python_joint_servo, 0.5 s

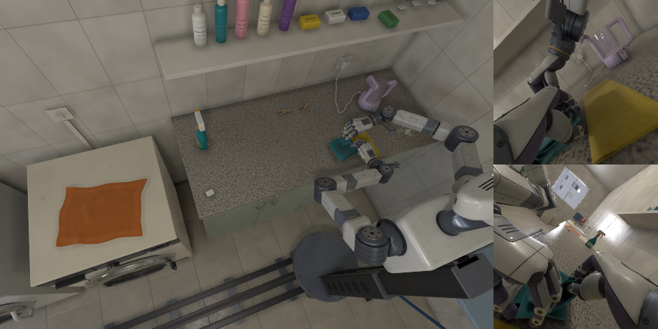R joints 78 44 -97 77 -27 52 89, 573 -115 71, 1 43 -90, 2 90 43, 1, tips 16 37 126, 22 53 127, 4 51 126, -13 47 122, -28 48 110. L joints 51 -5 -93 88 -20 -92 91, 514 -173 25, 56 -3 -83, -83 4 -56, 23, tips 15 -28 124, 21 -66 125, 4 -66 126, -12 -67 122, -28 -69 109. Torso joints 753. Base. Camera 123 729 1196, 37 -23 -90, -34 -94 10
right.servo_j([1.361, 0.774, -1.698, 1.346, -0.465, 0.899, 1.558])
right.gripper.move(0.001)
right.move_thumb(0.016, 0.037, 0.126)
right.move_index(0.022, 0.053, 0.127)
right.move_middle(0.004, 0.051, 0.126)
right.move_ring(-0.013, 0.047, 0.122)
right.move_little(-0.028, 0.048, 0.110)
left.servo_j([0.886, -0.095, -1.622, 1.539, -0.353, -1.598, 1.581])
left.gripper.move(0.023)
left.move_thumb(0.015, -0.028, 0.124)
left.move_index(0.021, -0.066, 0.125)
left.move_middle(0.004, -0.066, 0.126)
left.move_ring(-0.012, -0.067, 0.122)
left.move_little(-0.028, -0.069, 0.109)
torso.move(0.753)
base.move(0.000, 0.000, 0.000)

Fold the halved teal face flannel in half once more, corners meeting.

right.gripper.move(0.000)
right.move_thumb(0.019, 0.075, 0.107)
right.move_index(0.019, 0.031, 0.117)
right.move_middle(0.005, 0.042, 0.121)
left.servo_j([0.880, -0.080, -1.579, 1.565, -0.363, -1.592, 1.537])
left.gripper.move(0.024)
left.move_thumb(0.015, -0.028, 0.125)
left.move_middle(0.004, -0.067, 0.126)
